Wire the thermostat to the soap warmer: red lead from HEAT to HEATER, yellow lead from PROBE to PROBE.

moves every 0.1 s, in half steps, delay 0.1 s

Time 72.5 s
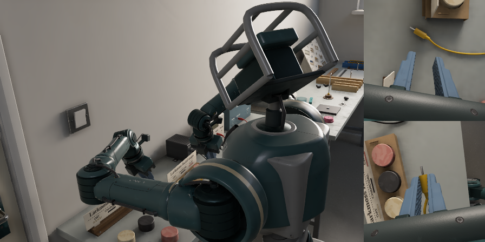C522 R519659541521590538586501450011e568581561 L464667523525592531576502435028e444609431

R498498504500480500500 L506504505500476500500
R497498505500478500500 L509506504500474500500
R497500505500476500500 L508504506500472500500
R497500505500474500500 L507504508500472500500
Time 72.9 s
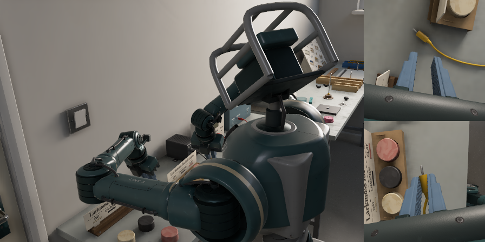C522 R519658542514590541594501467011e571581561 L466668524518592536588502453023e444608431

R496498505500474500500 L510504507500470500500e502484505
R497498505500472500500 L508504506502468501500
R497500505500470500500 L508504506502466501500
R497500507500470500500 L508504506500466500500
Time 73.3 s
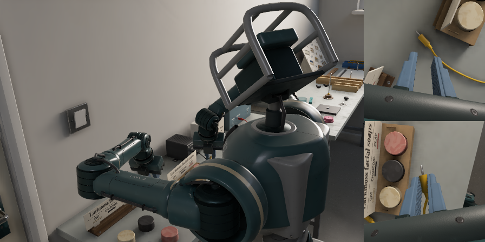C522 R519658543506590543599501485011e576582562 L467668526509591540596502472023e444605432

R497498507500470500500e530518508 L508504506500466500500
R499498506500470500500 L508506506500464500500
R499498506500470500500 L508506506500464500500
R497498505500472500500 L509506504501466498500
